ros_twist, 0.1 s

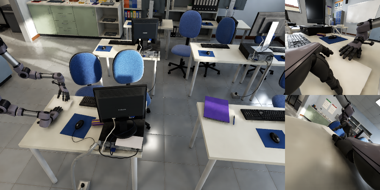R 409 -84 686, 10 42 -90, 19 88 43, 30, tips 55 104 74, 30 143 97, 5 153 102, -20 144 98, -44 122 85. L 446 93 772, -32 -57 -76, -73 66 -18, 96, tips 9 14 121, 26 -104 125, 5 -106 125, -16 -106 122, -40 -102 103. Base. Camera 1016 -1398 1979, 14 76 -64, 99 -17 2

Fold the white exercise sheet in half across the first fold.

right_twist: {linear: {x: 0.000, y: 0.000, z: 0.000}, angular: {x: 0.00, y: 0.00, z: 0.00}}
right_gripper: {position: 0.015}
right_thumb: {thumb_x: 0.000, thumb_y: 0.000, thumb_z: 0.000}
right_index: {index_x: 0.000, index_y: 0.000, index_z: 0.000}
right_middle: {middle_x: 0.000, middle_y: 0.000, middle_z: 0.000}
right_ring: {ring_x: 0.000, ring_y: 0.000, ring_z: 0.000}
right_little: {little_x: 0.000, little_y: 0.000, little_z: 0.000}
left_twist: {linear: {x: -0.052, y: 0.018, z: -0.044}, angular: {x: 0.00, y: 0.00, z: 0.00}}
left_gripper: {position: 0.096}
left_thumb: {thumb_x: 0.028, thumb_y: -0.010, thumb_z: 0.002}
left_index: {index_x: 0.000, index_y: 0.000, index_z: 0.000}
left_middle: {middle_x: 0.000, middle_y: 0.000, middle_z: 0.000}
left_ring: {ring_x: 0.000, ring_y: 0.000, ring_z: 0.000}
left_little: {little_x: 0.000, little_y: 0.000, little_z: 0.000}
cmd_vel: {linear: {x: 0.000, y: 0.000}, angular: {z: 0.00}}
